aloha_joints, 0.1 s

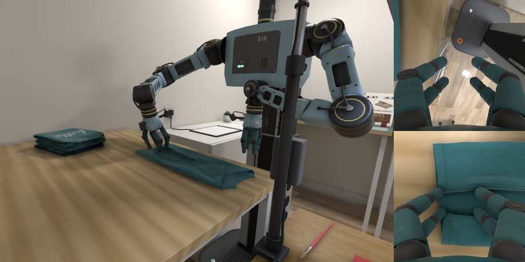R joints 49 52 -72 99 74 -91 -49, 385 -244 865, -27 -2 -96, -7 100 0, 47, tips 18 -32 131, 19 31 131, -19 32 131, -19 -32 131. L joints 27 31 -88 138 30 -106 117, 167 54 887, 0 0 -100, -94 -34 0, 35, tips 19 26 131, 19 -26 131, -19 -25 131, -19 25 131. Torso joints 780. Base. Camera 863 480 1114, -68 -71 -21, -73 69 4
[0.479, 0.544, -1.529, 2.416, 0.520, -1.851, 2.035, 0.31, 0.019, 0.026, 0.131, 0.019, -0.026, 0.131, -0.019, -0.025, 0.131, -0.019, 0.025, 0.131, 0.858, 0.902, -1.264, 1.726, 1.290, -1.581, -0.853, 0.42, 0.018, -0.032, 0.131, 0.019, 0.031, 0.131, -0.019, 0.032, 0.131, -0.019, -0.032, 0.131, 0.780, 0.000, 0.000, 0.000]

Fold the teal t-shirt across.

[0.479, 0.544, -1.530, 2.417, 0.519, -1.851, 2.035, 0.31, 0.019, 0.026, 0.131, 0.019, -0.026, 0.131, -0.019, -0.025, 0.131, -0.019, 0.026, 0.131, 0.812, 0.995, -1.264, 1.877, 1.179, -1.457, -0.785, 0.43, 0.018, -0.032, 0.131, 0.019, 0.032, 0.131, -0.019, 0.031, 0.131, -0.019, -0.032, 0.131, 0.780, 0.000, 0.000, 0.000]
